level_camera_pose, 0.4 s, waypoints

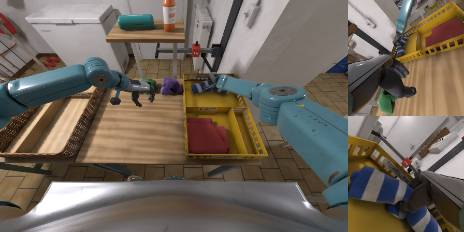R 240 547 604, 1 95 30, 1 -30 95, 18, tips 13 26 125, 21 57 127, 4 59 126. L -133 419 347, 0 100 0, -82 0 -57, 40, tips 15 -19 124, 21 -75 125, 4 -74 126. Base. Head 0 57. Camera 582, 0 84 54, 100 0 0
R560637401501595530501470595018t500500500i500500500m500500500 L467605337500600500418500443040t500500500i500500500m500500500 B500500500 E500500

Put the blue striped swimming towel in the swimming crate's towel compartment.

R560636400501597526501474597054t503486499i499528496m500526498 L467605337501600500418500443040
